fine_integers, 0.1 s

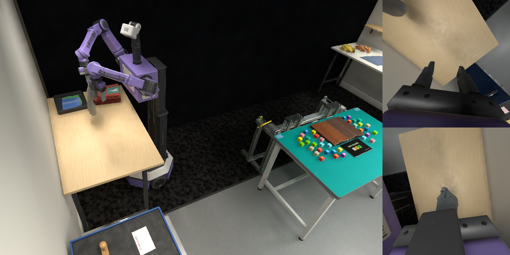R 417 1 1219, 5 39 -92, 99 -12 0, 2. L 419 226 1245, -2 -2 -100, -48 88 -1, 56. Base. Camera 761 1651 2219, -47 -60 -65, -83 56 8
41679,141,121864,-21304,-18824,-4408,184,41879,22593,124470,7753,-30217,284,5594,0,0,0

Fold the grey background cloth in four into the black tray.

41623,-5,121982,-21580,-19053,-3910,0,42579,23543,124105,10196,-29076,880,5594,-1,-2,0
